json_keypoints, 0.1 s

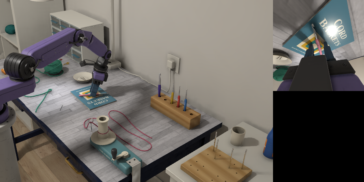R 551 251 27, -27 15 -95, -52 -86 1, 36. Camera -197 -964 813, 57 67 -48, 77 -64 2
{"arm": {"points": [583.1, 233.3, 140.9, 565.6, 275.2, 26.4, 536.8, 227.6, 26.9]}}

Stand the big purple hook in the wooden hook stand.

{"arm": {"points": [581.3, 232.9, 154.9, 564.1, 274.8, 40.4, 535.2, 227.3, 40.8]}}
